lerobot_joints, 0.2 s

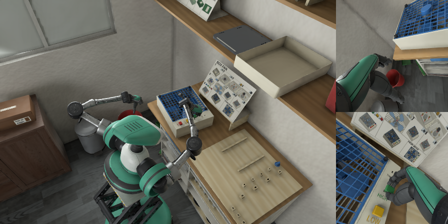R joints 114 0 -87 63 60 -89 78, 652 73 934, 0 1 -100, 96 -28 0, 17, tips 15 29 124, 24 61 126, 7 62 126, -10 43 56, -22 42 51. L joints 70 135 -43 144 91 -56 53, 365 405 945, 0 1 -100, -90 -43 -1, 96, tips 15 12 123, 21 -106 124, 4 -106 125, -13 -107 122, -28 -104 102. Torso joints 139. Base. Camera -241 -705 2271, 42 52 -74, 77 -64 -1
{"right_j1.pos": 114.2, "right_j2.pos": 0.0, "right_j3.pos": -87.0, "right_j4.pos": 62.7, "right_j5.pos": 60.2, "right_j6.pos": -88.7, "right_j7.pos": 77.7, "right_grip.pos": 18, "right_thumb_x.pos": 15.1, "right_thumb_y.pos": 29.4, "right_thumb_z.pos": 124.1, "right_index_x.pos": 23.6, "right_index_y.pos": 61.4, "right_index_z.pos": 125.8, "right_middle_x.pos": 6.8, "right_middle_y.pos": 61.6, "right_middle_z.pos": 125.5, "right_ring_x.pos": -10.4, "right_ring_y.pos": 43.2, "right_ring_z.pos": 55.8, "right_little_x.pos": -22.2, "right_little_y.pos": 42.2, "right_little_z.pos": 50.7, "left_j1.pos": 70.0, "left_j2.pos": 134.9, "left_j3.pos": -42.9, "left_j4.pos": 143.5, "left_j5.pos": 90.8, "left_j6.pos": -56.0, "left_j7.pos": 52.8, "left_grip.pos": 100, "left_thumb_x.pos": 15.1, "left_thumb_y.pos": 12.0, "left_thumb_z.pos": 123.1, "left_index_x.pos": 21.1, "left_index_y.pos": -105.7, "left_index_z.pos": 124.2, "left_middle_x.pos": 4.0, "left_middle_y.pos": -106.2, "left_middle_z.pos": 125.3, "left_ring_x.pos": -12.5, "left_ring_y.pos": -106.9, "left_ring_z.pos": 121.5, "left_little_x.pos": -28.1, "left_little_y.pos": -104.4, "left_little_z.pos": 102.2, "t1.pos": 138.5, "forward.pos": 0.0, "left.pos": 0.0, "turn_left.pos": 0.0}

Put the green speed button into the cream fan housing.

{"right_j1.pos": 113.6, "right_j2.pos": -0.2, "right_j3.pos": -87.3, "right_j4.pos": 62.3, "right_j5.pos": 59.7, "right_j6.pos": -88.2, "right_j7.pos": 78.1, "right_grip.pos": 3, "right_thumb_x.pos": 16.2, "right_thumb_y.pos": 45.7, "right_thumb_z.pos": 119.1, "right_index_x.pos": 22.3, "right_index_y.pos": 53.2, "right_index_z.pos": 123.4, "right_middle_x.pos": 5.7, "right_middle_y.pos": 54.0, "right_middle_z.pos": 122.4, "right_ring_x.pos": -10.8, "right_ring_y.pos": 42.7, "right_ring_z.pos": 55.6, "right_little_x.pos": -21.8, "right_little_y.pos": 42.2, "right_little_z.pos": 50.6, "left_j1.pos": 70.1, "left_j2.pos": 134.9, "left_j3.pos": -42.9, "left_j4.pos": 143.5, "left_j5.pos": 90.9, "left_j6.pos": -56.0, "left_j7.pos": 52.8, "left_grip.pos": 100, "left_thumb_x.pos": 15.1, "left_thumb_y.pos": 12.0, "left_thumb_z.pos": 123.1, "left_index_x.pos": 21.1, "left_index_y.pos": -105.7, "left_index_z.pos": 124.2, "left_middle_x.pos": 4.0, "left_middle_y.pos": -106.2, "left_middle_z.pos": 125.3, "left_ring_x.pos": -12.5, "left_ring_y.pos": -106.9, "left_ring_z.pos": 121.5, "left_little_x.pos": -28.1, "left_little_y.pos": -104.4, "left_little_z.pos": 102.2, "t1.pos": 138.5, "forward.pos": 0.0, "left.pos": 0.0, "turn_left.pos": 0.0}
